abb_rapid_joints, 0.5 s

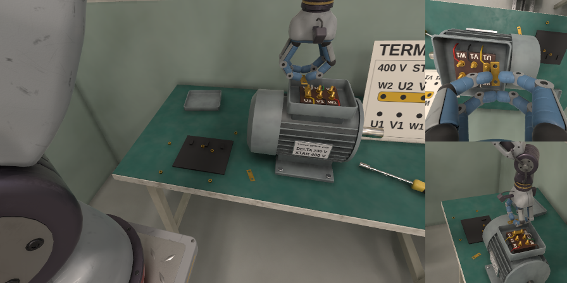R joints 28 34 96 0 50 -125, 774 -277 260, 0 0 -100, -12 99 0, 8, tips 18 -13 131, 18 11 131, -18 7 130, -18 -6 130. Torso joints 455. Base. Camera 225 -214 535, 70 23 -68, 25 -96 -7
MoveAbsJ [28.4,34.0,96.1,0.2,49.8,-125.5], vmax, fine, tool0;
g_MoveTo 8.1;
Set_thumb [18.4,-12.6,130.9];
Set_index [18.4,11.5,131.1];
Set_middle [-18.4,6.5,129.9];
Set_ring [-18.4,-6.3,130.0];
Set_torso [455.0];
Set_base [0.0,0.0,0.0];

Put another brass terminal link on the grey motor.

MoveAbsJ [30.7,37.8,89.2,0.2,53.0,-123.1], vmax, fine, tool0;
g_MoveTo 0.0;
Set_thumb [18.4,-8.7,128.7];
Set_index [18.4,6.0,128.8];
Set_middle [-18.4,4.4,128.6];
Set_ring [-18.4,-3.7,128.6];
Set_base [-0.2,0.0,0.0];
